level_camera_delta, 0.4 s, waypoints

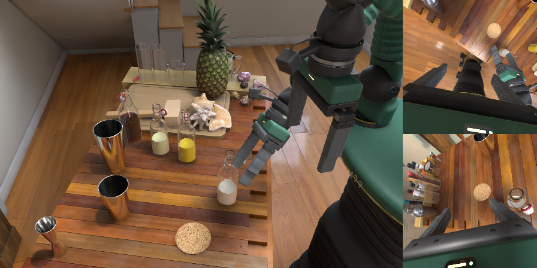R 96 596 561, -54 76 -36, -6 39 92, 96. L 186 388 436, 0 100 0, -23 0 97, 110. Base. Camera 1830, 0 65 76, 100 0 0

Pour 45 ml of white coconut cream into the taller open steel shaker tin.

R522566494509526521496 L500500500 B500500500
